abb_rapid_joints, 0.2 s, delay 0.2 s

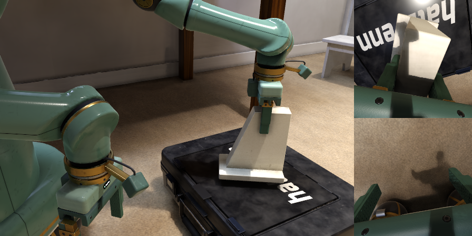R joints 20 -6 -42 77 13 -88 71, 348 5 253, -1 -1 -100, 0 -100 1, 110. L joints 46 23 -5 59 50 -89 29, 573 413 295, 0 0 -100, 20 -98 0, 40. Torso joints 5. Camera 592 -325 647, -28 86 -43, 95 31 0
T_ROB_R: MoveAbsJ [19.9,-6.3,-42.3,77.3,13.0,-87.9,70.7], vmax, fine, tool0;
T_ROB_R: g_MoveTo 110.0;
T_ROB_L: MoveAbsJ [46.2,23.0,-4.6,58.7,50.1,-88.6,29.2], vmax, fine, tool0;
T_ROB_L: g_MoveTo 39.9;
Set_torso [4.8];

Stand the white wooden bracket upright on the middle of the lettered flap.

T_ROB_R: MoveAbsJ [19.8,-6.3,-42.4,77.3,13.0,-87.9,70.7], vmax, fine, tool0;
T_ROB_L: MoveAbsJ [48.1,22.3,-5.8,52.4,48.2,-83.2,25.9], vmax, fine, tool0;
T_ROB_L: g_MoveTo 29.9;
